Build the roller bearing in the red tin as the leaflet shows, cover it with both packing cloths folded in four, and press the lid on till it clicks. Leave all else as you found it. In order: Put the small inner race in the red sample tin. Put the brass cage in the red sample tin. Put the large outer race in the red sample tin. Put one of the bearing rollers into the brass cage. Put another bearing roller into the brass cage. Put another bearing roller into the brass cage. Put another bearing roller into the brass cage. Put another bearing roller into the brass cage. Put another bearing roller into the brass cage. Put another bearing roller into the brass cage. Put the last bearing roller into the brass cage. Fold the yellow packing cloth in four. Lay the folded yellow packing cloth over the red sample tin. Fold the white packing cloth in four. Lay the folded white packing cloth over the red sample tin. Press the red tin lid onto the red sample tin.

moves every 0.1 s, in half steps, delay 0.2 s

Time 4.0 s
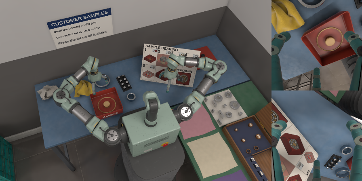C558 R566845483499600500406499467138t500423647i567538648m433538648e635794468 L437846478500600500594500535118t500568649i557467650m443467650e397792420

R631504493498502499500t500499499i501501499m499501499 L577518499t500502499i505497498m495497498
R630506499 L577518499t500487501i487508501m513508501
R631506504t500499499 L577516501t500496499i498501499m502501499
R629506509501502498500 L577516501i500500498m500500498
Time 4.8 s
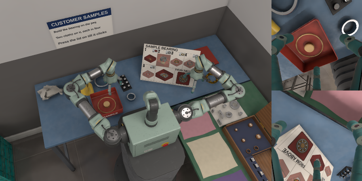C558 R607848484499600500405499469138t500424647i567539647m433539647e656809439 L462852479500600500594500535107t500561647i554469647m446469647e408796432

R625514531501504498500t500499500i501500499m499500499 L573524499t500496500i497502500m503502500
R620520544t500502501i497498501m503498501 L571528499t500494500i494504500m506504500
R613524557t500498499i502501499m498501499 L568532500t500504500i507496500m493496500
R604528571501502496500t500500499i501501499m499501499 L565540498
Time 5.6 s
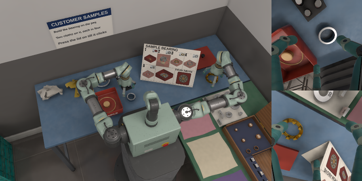C558 R646856501499600499404499471131t500426646i564537647m436537647e658813432 L485863480500600499594500535094t500555647i547473647m453473647e423804445

R544534595 L527538495
R533530583 L523532496t500495500i495503500m505503500
R526524569 L518526496t500499499i500501500m500501500
R517516551 L512518496i501500500m499500500
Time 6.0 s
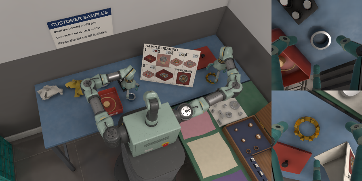C558 R655863517499600499404499472131t500426646i564537647m436537647e653808445 L491871480500600499594500535093t500555647i547473646m453473646e428809448

R512508536 L508512496t500502500i502499500m498499500
R506502519
hold
R498498499501500498500
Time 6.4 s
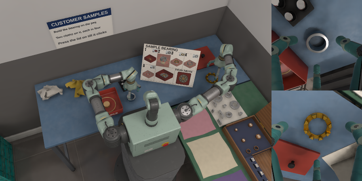C558 R659866526499600500404499472131t500426646i564537647m436537647e646806456 L494874480500600499594500535092t500554647i547473646m453473646e430813449

hold
hold
hold
hold
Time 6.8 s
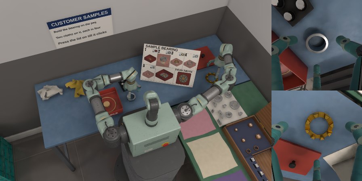C558 R659867527500600500404500472131t500426646i564537647m436537647e646806457 L494874480500600500594500535092t500554647i547473647m453473647e430813449

R497494497
R498492495 L498496495
R496490494
R498492495
hold
L499496497
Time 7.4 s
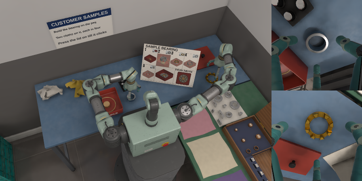C558 R659866526500600500404500472131t500426646i564537647m436537647e646806456 L493874479500600500594500535092t500554647i547473647m453473647e430813449

hold
Lt500499500
R498498495 L499498497
R498502495t500501500 L499502497i499500500m501500500
R497510497t500504501i496498501m504498501 L499506497t500497500i496502500m504502500
R497518497t500508501i491495502m509495502 L499510497t500494500i491505500m509505500
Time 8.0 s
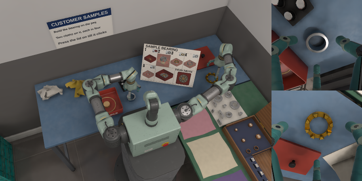C558 R659866526500600500404500472131t500427646i564537647m436537647e646806456 L493874479500600500594500535092t500554647i547473647m453473647e430813449

R496528499500502500500t500502501i497498501m503498501 L499516497t500498500i496502500m504502500
R494538498t500505501i493495501m507495501 L499520497t500499500i501500500m499500500
R495546496t500498500i500500499m500500499 L501526498
R495552496t500505500i493496500m507496500e492510510 L501530498t500499500i501500500m499500500e506516502
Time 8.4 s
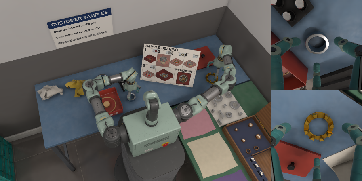C558 R658871526500600500404500473119t500432648i558533648m442533648e646807457 L493877479500600500594500535081t500550647i541476647m459476647e430814449

R495552496t500499499i501501499m499501499 L501532498e506532500
R495552496i503502499m497502499 L499530497i499500500m501500500
R497544497t500498499 L499526497t500497500i496502500m504502500
R497538497 L498520499t500493499i491505499m509505499
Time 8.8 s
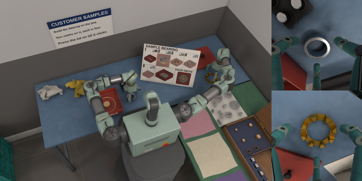C558 R658880526500600500404500473115t500433647i556532647m444532647e646809457 L494882479500600499594500535083t500549647i543476647m457476647e430819449

R499526497 L498514499t500499500i499500500m501500500
R499518497 L499510497t500502500i503498500m497498500
R499510497 L499506497
hold
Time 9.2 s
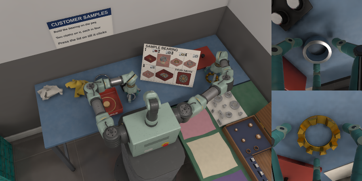C558 R658886526500600500404500473119t500433647i558534647m442534647e645811458 L493886480500600500594500535076t500547647i539477646m460477646e430821448

Li501500500m499500500
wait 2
R498496493t500501500i499499500m501499500 Lt500499500i498501500m502501500
R495496492t500502500i498499500m502499500 Li499500500m501500500
R493496491t500506501i496497501m504497501 Lt500495500i494503500m506503500
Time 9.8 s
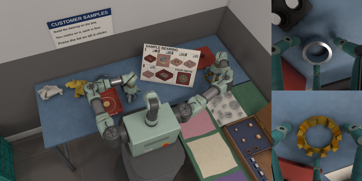C558 R658887526500600500404500473119t500433647i558534647m442534647e645811458 L493886479500600500594500535081t500548647i542476646m458476646e430821448

R493494491t500502500i499499500m501499500 Lt500498500i499501500m501501500
Rt500504501i495497501m505497501 Lt500495499i493504499m507504499
Rt500507501i490494501m510494501 Lt500501500i501499500m499500500
R497496497t500498500i501501500m499501500 Lm499499500
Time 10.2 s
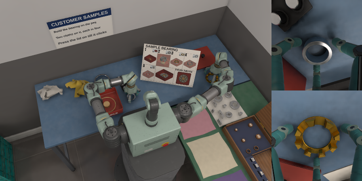C558 R657887525500600500404500473111t500437647i555532647m445532647e646811457 L493886479500600500594500535073t500544646i538478646m462478646e430821448

Rt500500499i501501499m499501499 Lt500500501i500500501m501500500
Rt500500499i498499499m501499499 Lt500495499i494504499m506503499
Rt500508500i489494500m511494500 Lt500490498i487508498m512507498
Rt500500499i501501500m499501500 Lt500499500i501500500m501501500
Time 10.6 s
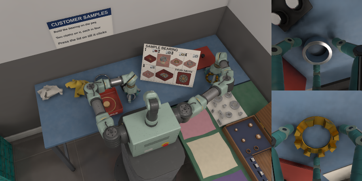C558 R657887525500600500404500473107t500438647i553531647m447531647e646811457 L493886480500600500594500535073t500544647i538478647m462478646e430821448

Rt500499500i501500500m499501500 Lt500501501i501499501m499500501
Rt500503500i496498499m502499499 Lt500500501i502498501m500500501
Rt500509500i489494499m511494499 Lt500497500i496502500m504502500
Rt500514499i482490498m517490498 Lt500494499i492505498m509505498
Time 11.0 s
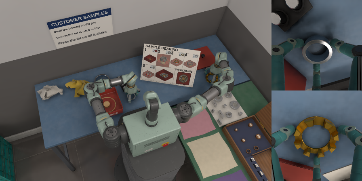C558 R657887525500600500404500473099t500441647i550528647m451529647e646811457 L493886479500600500594500535066t500541647i535480647m464479647e430821448

Rt500514499i482489498m517490498 Lt500490497i486508496m513508496
Rt500515499i480488498m519490498 L499498497t500485496i482511494m519511494
Rt500515499m519490498 Li481511494m519512494
Ri480488498
hold
Li482510494m519511494
hold
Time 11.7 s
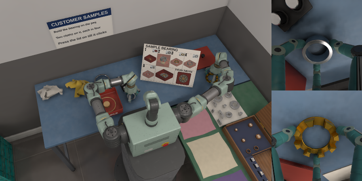C558 R657887525500600500404500473093t500444646i548527647m454526647e646811457 L493886479500600500594500535060t500539646i531482646m466481646e430821448

hold
R499490497 L499494497
R499482497 L499488497
R498470495 L499480497
R496456492 L499472497
R497444486 L499464497
R495432479 L499456497
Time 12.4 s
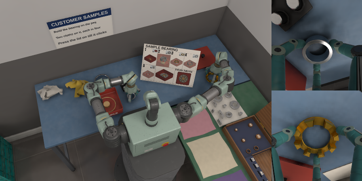C558 R657885525500600500404500473093t500444646i548527647m454526647e646811457 L493885480500600499594500535060t500539646i531482646m466481646e430821448

R492428465 L499446497
R486430450 L499438497
R482440434 L491434495
R480450422 L482434491
